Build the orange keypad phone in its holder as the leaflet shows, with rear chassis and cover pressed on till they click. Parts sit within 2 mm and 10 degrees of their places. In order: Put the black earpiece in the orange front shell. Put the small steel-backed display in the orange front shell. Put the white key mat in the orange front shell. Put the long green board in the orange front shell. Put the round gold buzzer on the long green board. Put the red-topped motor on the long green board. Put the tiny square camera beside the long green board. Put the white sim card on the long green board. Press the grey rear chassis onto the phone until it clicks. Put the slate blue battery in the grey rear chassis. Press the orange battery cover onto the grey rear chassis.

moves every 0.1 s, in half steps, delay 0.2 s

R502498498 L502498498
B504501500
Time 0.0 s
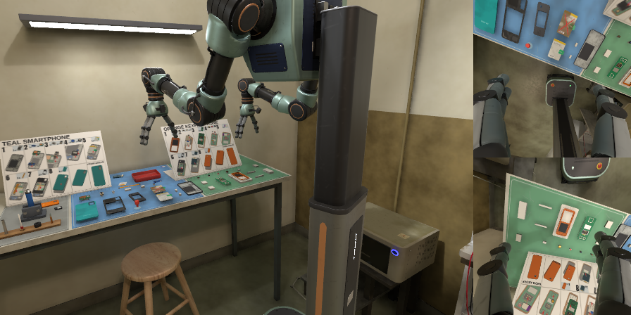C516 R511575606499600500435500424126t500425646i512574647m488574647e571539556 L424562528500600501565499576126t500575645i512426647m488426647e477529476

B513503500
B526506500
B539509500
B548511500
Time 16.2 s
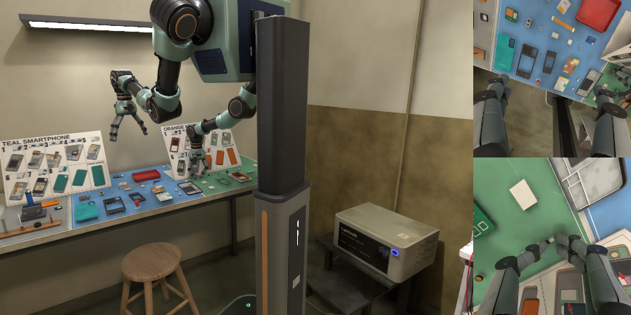C516 R445628602499600501400499494015t500483646i512515647m488516647e506538558 L386562548501600501565499576126t500575645i512426647m488426647e439529496

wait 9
R504488499t500502500i500499500m500499500
R504480499
R504480497500506500500
R501488496500516500500t500502500i500499500m500498500
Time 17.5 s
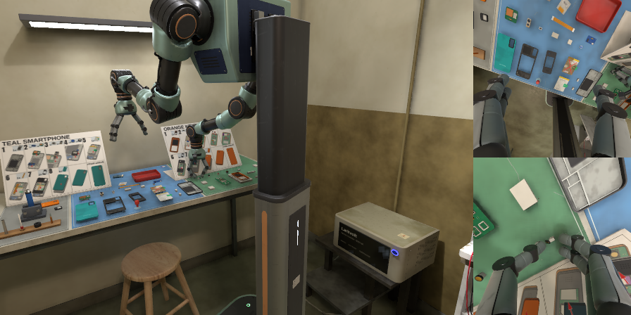C516 R445628602499600501400499494019t500482645i512518646m488518647e507538558 L386562548501600501565499576126t500575645i512426647m488426647e439529496

R500492498500526500500m500499500
R500496498500532500500t500499500i500499500
R502498498500536500500t500499500
R504500497500536500500
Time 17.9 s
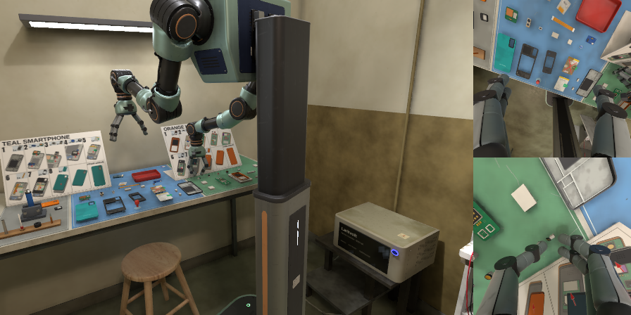C516 R445625602499600501400499504015t500484645i512517646m488516646e508539557 L386562548500600501565499576126t500575645i512426647m488426647e439529496

R504498497500538500500
R502498500500538500500
R502498500500536500500
R502498500500536500500
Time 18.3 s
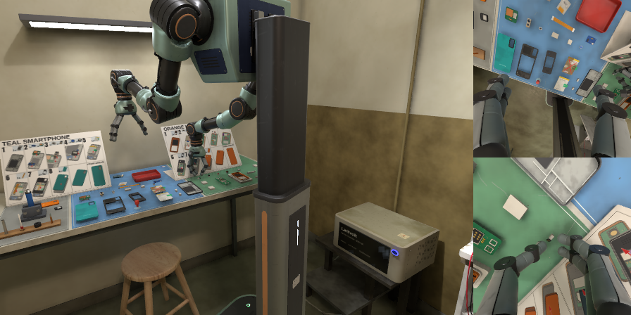C516 R446625602500600501404499529016t500483645i512516646m488516646e508539557 L386562548501600501565499576126t500575645i512426647m488426647e439529496

R504498497500538500500
R504498497500538500500
R504498497500536500500
R504496497500536500500
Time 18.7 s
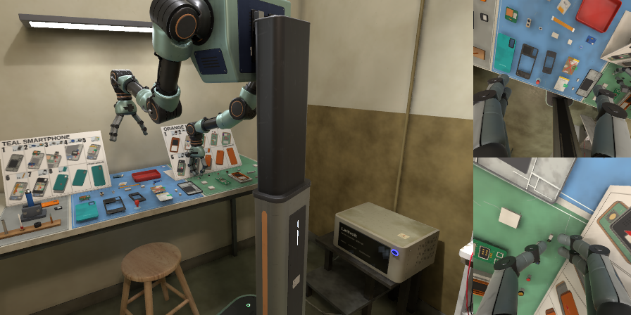C516 R446625602500600501416500554016t500483645i512516646m488516646e508539557 L386562548501600501565499576126t500575645i512426647m488426647e439529496

R504498497500536500500
R504498497500536500500
R506498499500538500500
R506498499500536500500
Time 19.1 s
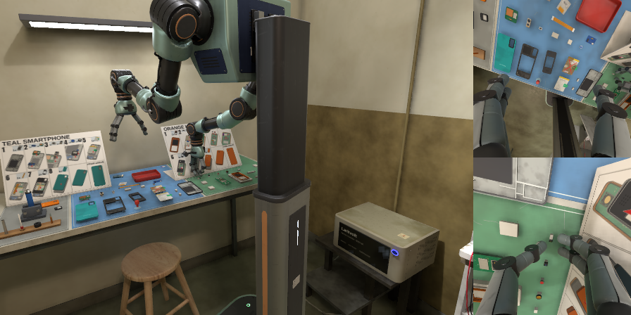C516 R447625602501600501432500574016t500483645i512516646m488516646e508539557 L386562548500600501565499576126t500575645i512426647m488426647e439529496

R506498499500536500500
R504498497500536500500
R506498497500538500500
R506500497500536500500
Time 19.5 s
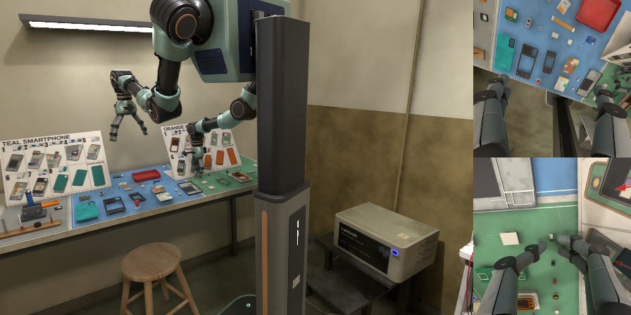C516 R448625602501600501451500587016t500483645i512516646m488516646e508539557 L386562548501600501565499576126t500575645i512426647m488426647e439529496

R508500497500536500500
R508498497500536500500
R506496497500532500500
R504496497500528500500
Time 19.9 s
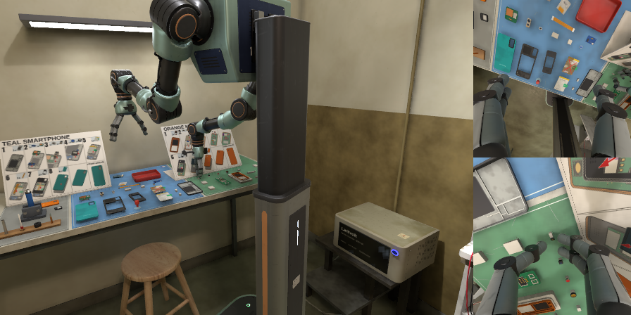C516 R449625602501600500479500598016t500483645i512516646m488516646e509540556 L386562548501600501565499576126t500575645i512426647m488426647e439529496

R504498497500520500500
R502498498500514500500
R502498500500508500500
hold
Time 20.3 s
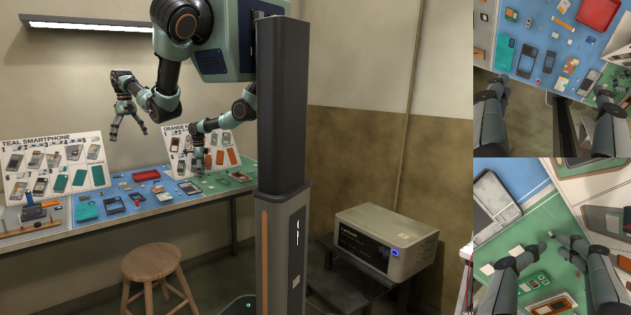C516 R450625602501600500498500600016t500483645i512516646m488516646e510540556 L386562548500600501565499576126t500575645i512426647m488426647e439529496

hold
hold
R502504498
R502510498
R502514500
